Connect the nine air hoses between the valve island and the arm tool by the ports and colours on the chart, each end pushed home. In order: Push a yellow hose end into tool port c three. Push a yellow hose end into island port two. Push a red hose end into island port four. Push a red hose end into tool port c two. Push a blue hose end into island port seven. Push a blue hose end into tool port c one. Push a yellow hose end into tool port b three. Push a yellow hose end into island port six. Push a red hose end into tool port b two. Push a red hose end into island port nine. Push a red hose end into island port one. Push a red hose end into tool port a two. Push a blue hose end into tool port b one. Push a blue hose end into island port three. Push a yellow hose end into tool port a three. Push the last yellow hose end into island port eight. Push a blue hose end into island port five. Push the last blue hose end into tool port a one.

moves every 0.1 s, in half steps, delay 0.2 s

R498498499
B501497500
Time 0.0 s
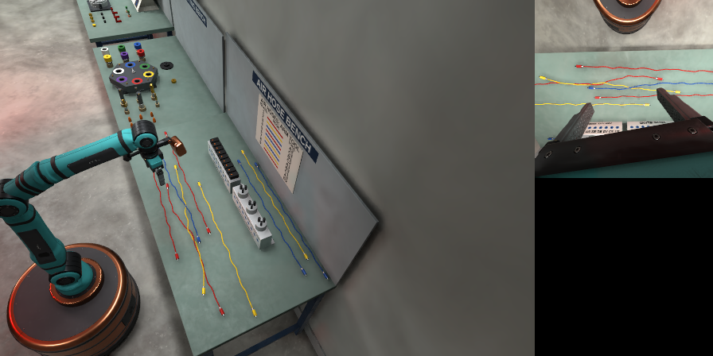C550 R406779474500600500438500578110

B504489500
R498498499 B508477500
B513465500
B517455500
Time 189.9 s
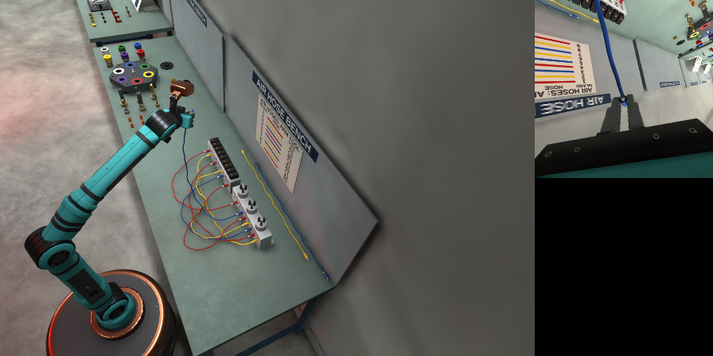C550 R436734518530547583406500534013

R407624504487526506500
R412630509484526507500
R421636512482524511500
R428640516482524511500
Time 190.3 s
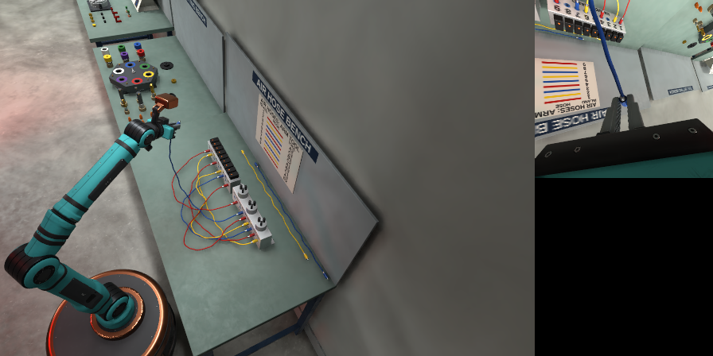C550 R419755519541553574412500548013

R437642521481524512500
R442644524481526512500
R453644530482526515500
R464646535482526515500
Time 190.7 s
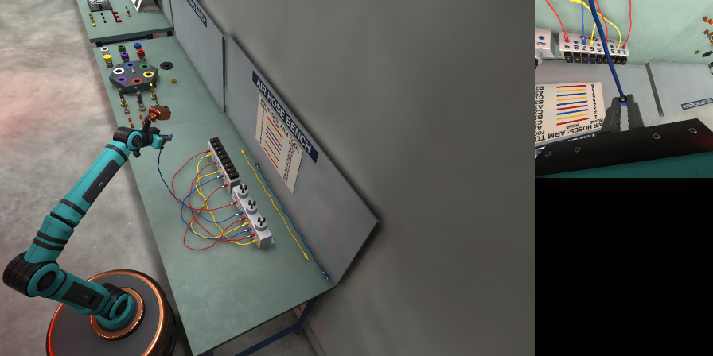C550 R409777522547562563420500560013

R478646543485526514500
R490644550485526514500
R506638559489526512500
R523634564491526508500
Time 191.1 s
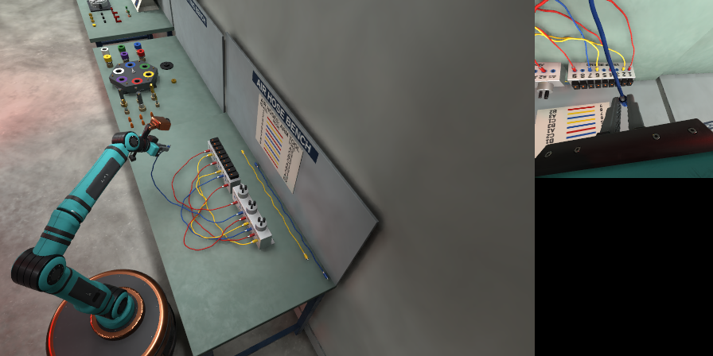C550 R405800529550570551429500570013

R542626568495526504500
R559618571499526502500
R575608571500526500500
R586600570500524500500
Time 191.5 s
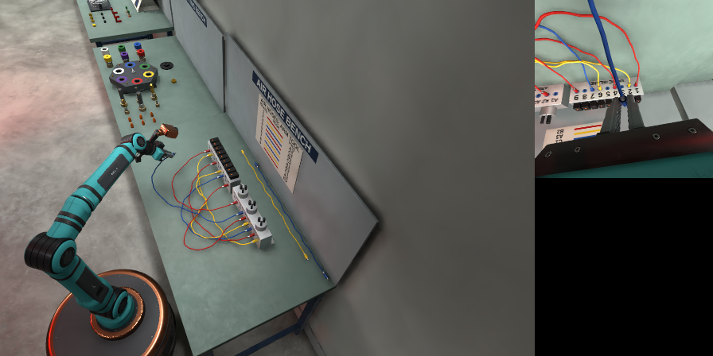C550 R408818538553574541438500579013

R596590569500522500500
R601582565500520500500
R600570560501516498500
R595560552
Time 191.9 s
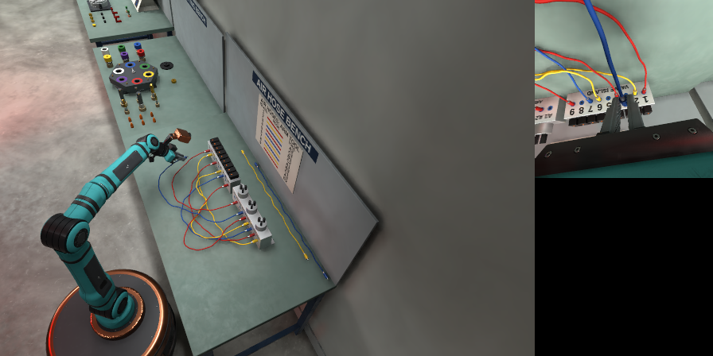C550 R424836551558575533450500587013

R583550543501506498500
R574540536
R562534529
R552528525500502500500
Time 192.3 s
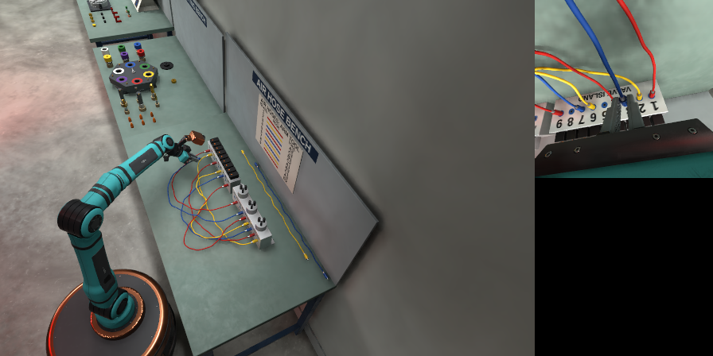C550 R438845559560574531454500589013

R542520519
R530516515
R521510507
R514506504
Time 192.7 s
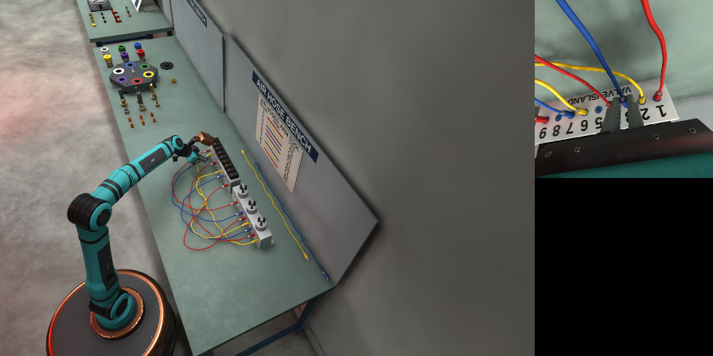C550 R445849563560574530455500589013

R508502502
hold
hold
hold
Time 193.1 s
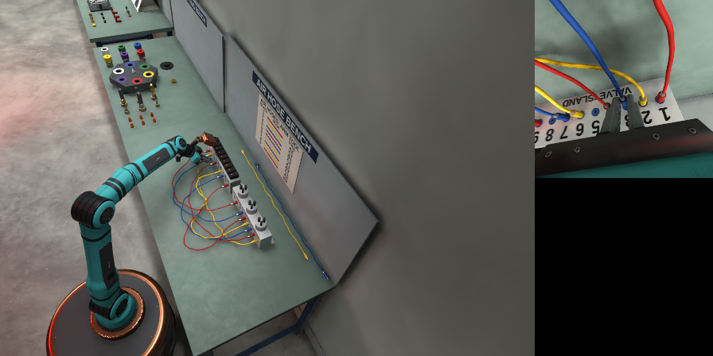C550 R447851564560574530455500589013

hold
hold
R500496496
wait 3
R501496498
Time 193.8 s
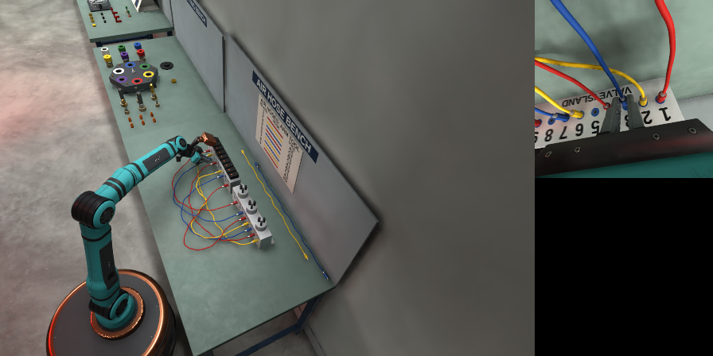C550 R447850564560574530455500589013

R504496500
R509496501
R511498502
R511498502
R511498502
R511496502
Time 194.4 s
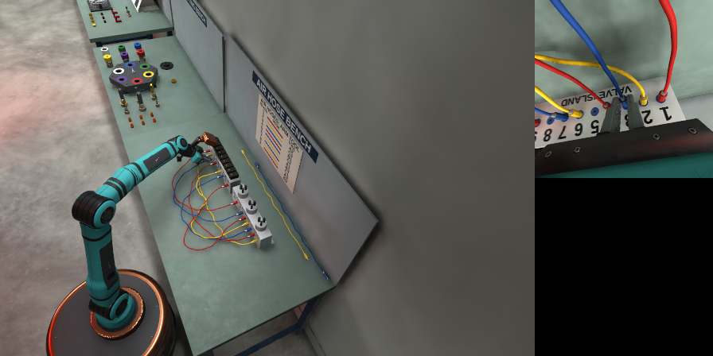C550 R448851564560574530455500589013

R511496502
R512496503
R513496501
R515496502
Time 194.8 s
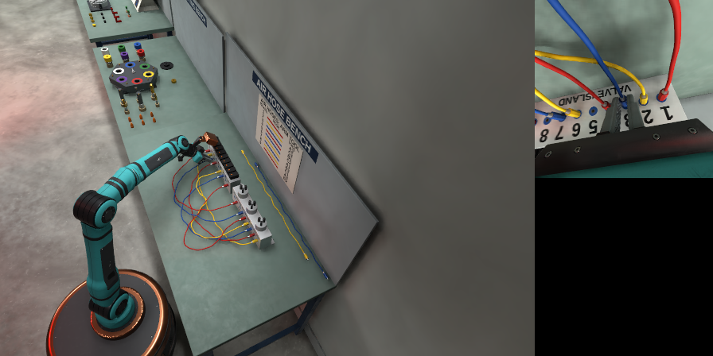C550 R449851565559575530455500589013

R517496503
R517496503
R519498504
R517498503
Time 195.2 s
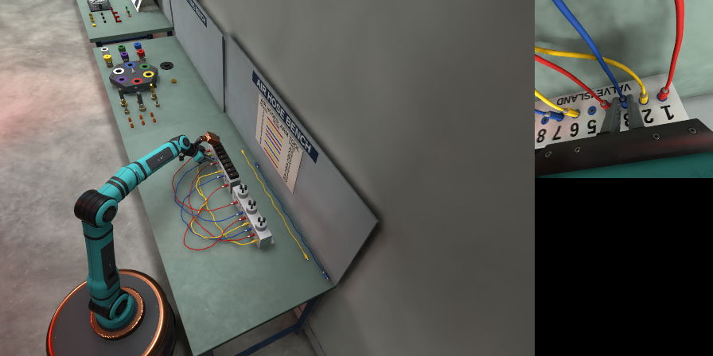C550 R451850565559575530455500589013

R517496503
R500498496501500498500
hold
R500498496
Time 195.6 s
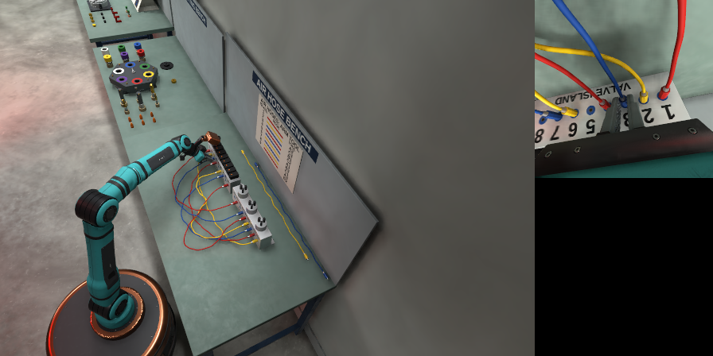C550 R451850566558576530455500589013

hold
hold
hold
R502498492501502498500
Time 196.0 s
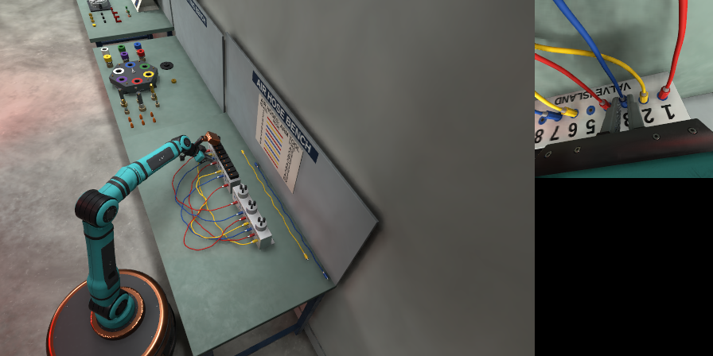C550 R451850566559575531454500589013

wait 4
R499496497500500500500
hold
hold
hold
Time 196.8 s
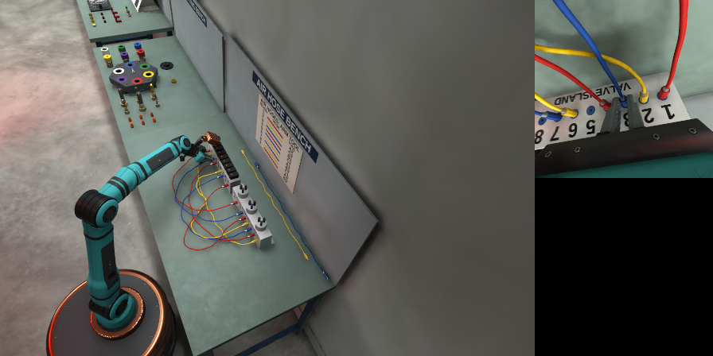C550 R451851566559574531454499589013

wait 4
R499496497500500500514
R499496497500500500508
hold
hold
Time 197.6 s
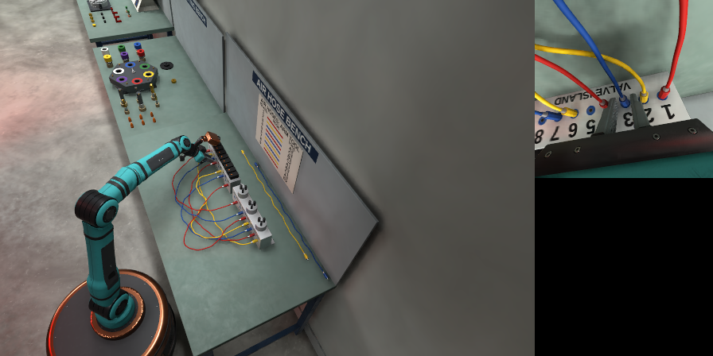C550 R451850566559574531454499589020

R498494496
R492478491500502500500
R486456485500502500504
R484426475500504500500
R490402462500506500506
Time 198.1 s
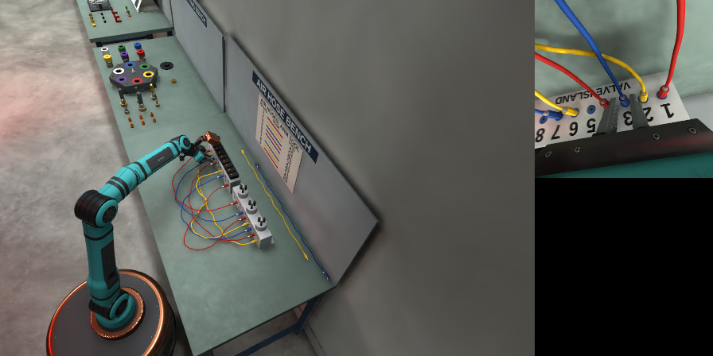C550 R450847565559575530455500589025

R508386442500512500500
R528386424500518500507
R550394409499526502500
R566408397499532502506
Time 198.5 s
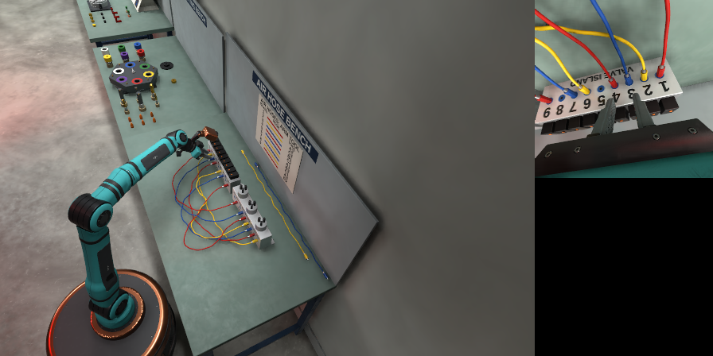C550 R450833558561575528459500591038

R578422388499534502500
R587432381499536502507
R590444379499536502500
R595452379499538502506
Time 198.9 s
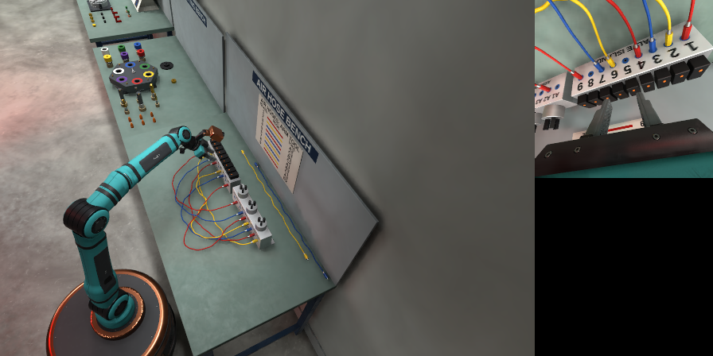C550 R461820542563575517475499597051

R598458378499538502500
R599464379499538502506
R599468379499538502500
R598474378499538502507
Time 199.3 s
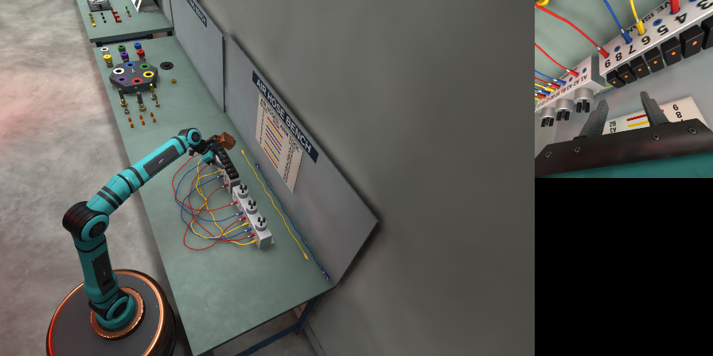C550 R476814524564577504494499600063

R598480378499536502500
R599484377499536502506
R600488378499536502500
R603492377499538502506
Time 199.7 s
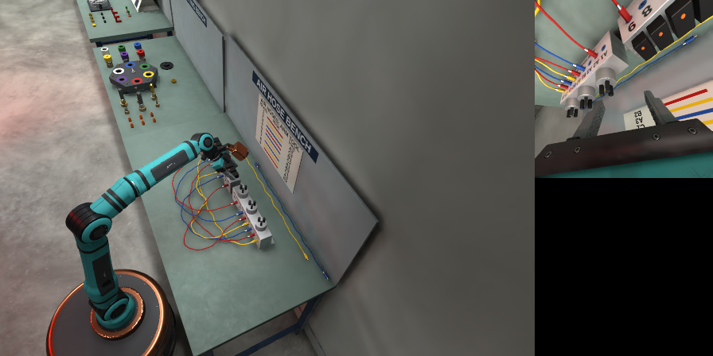C550 R491810506563578492514499599076

R602494379499538502500
R602496379499538502506
R601500380499536502500
R601504380499536502500
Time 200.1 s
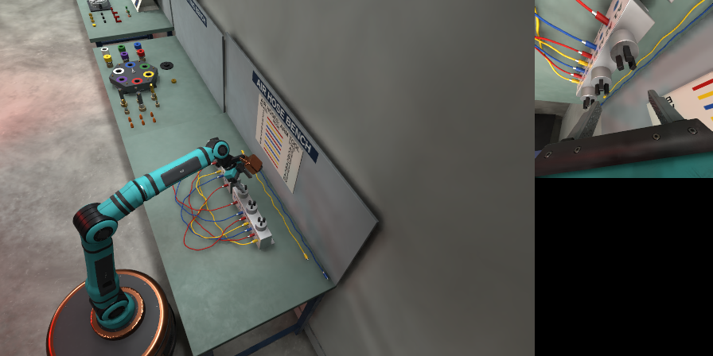C550 R507809487559579480533499594088

R603508381501536503500
R603510381501536503500
R602514383502536501500
R602518383500536500500
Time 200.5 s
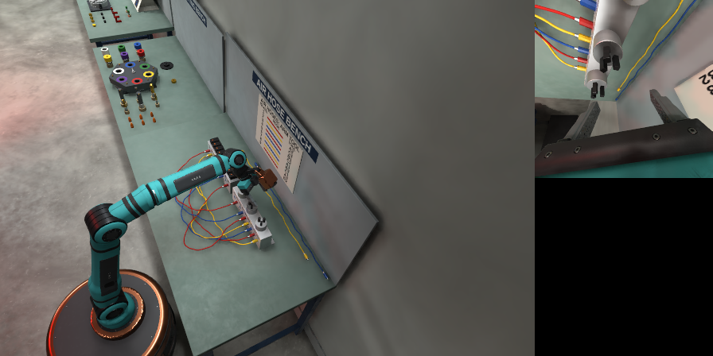C550 R525811467551580469552499585088

R600524387500536500500
R600530387499536502500
R600538391499536502500
R599546393502536501500
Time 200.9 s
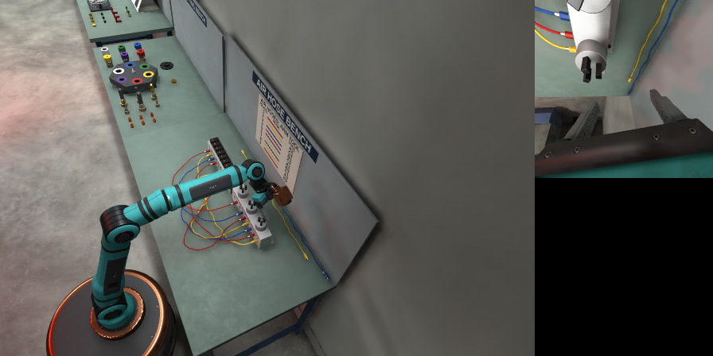C550 R541814450544581460568499574088

R597554396502534501500
R594562402502534501500
R586576411500534500500
R580590421500532500500
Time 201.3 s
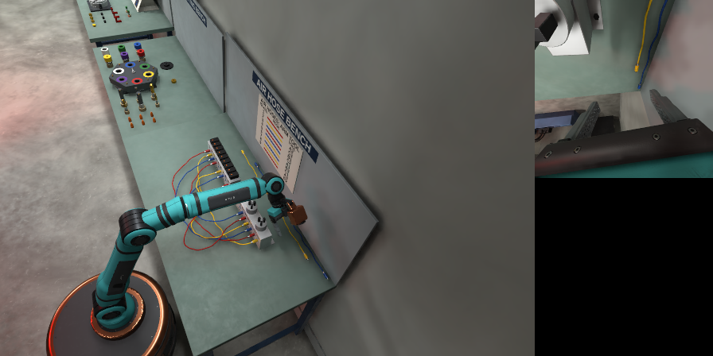C550 R555822435536582455579499562088

R568602438500528500500
R556608454500522500500
R539600472500514500500
R526584487
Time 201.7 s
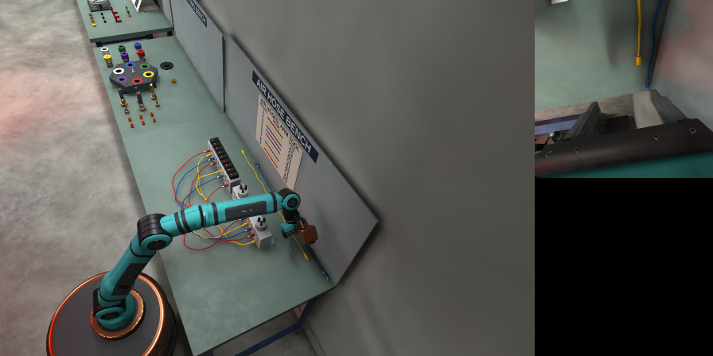C550 R567837425528582450588499548088

R514558496
R507538500
R503522502
R499512502
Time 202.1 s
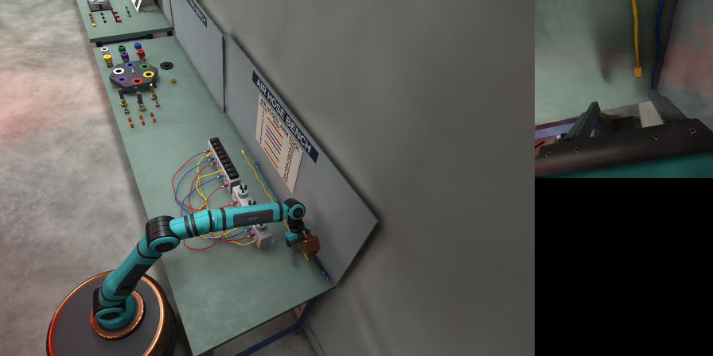C550 R570849423526582449589500545088

hold
R497500501
hold
hold
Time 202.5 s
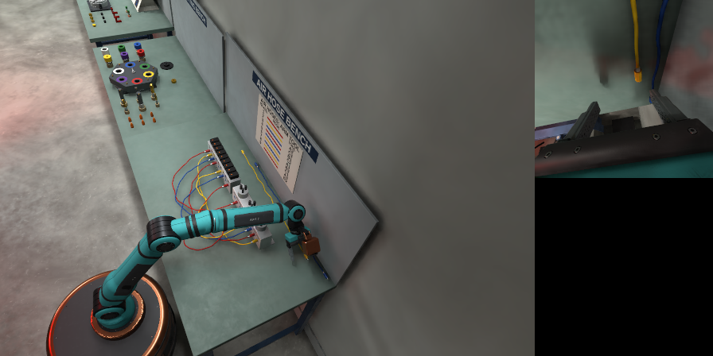C550 R571851423526582449589499545088

hold
hold
R496496502
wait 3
R497500501
R497512505
R497526510500502500500
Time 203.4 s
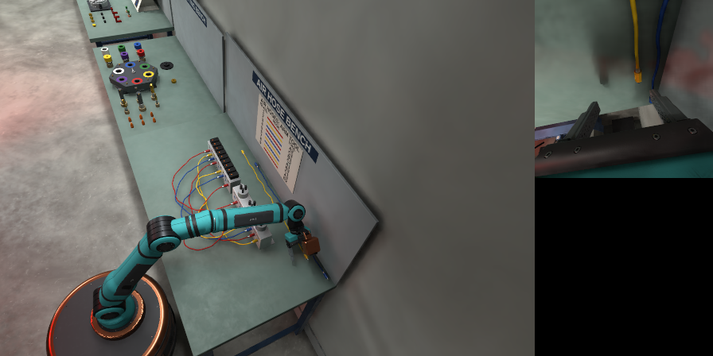C550 R571851423526582449589499545088

R497536510
R498538508
R497532505
R498526503
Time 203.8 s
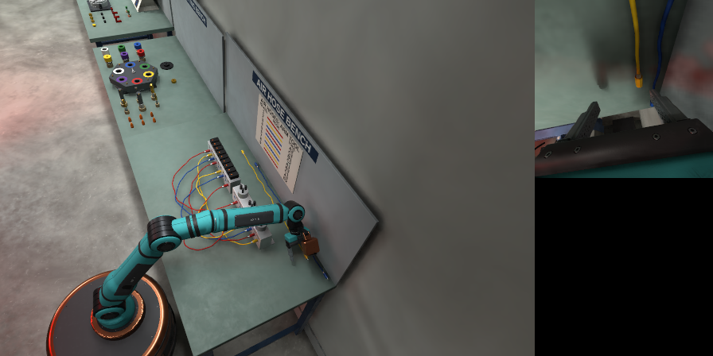C550 R570855425526582449589500545088

R496516502
hold
R497500501
R497496501500500500460
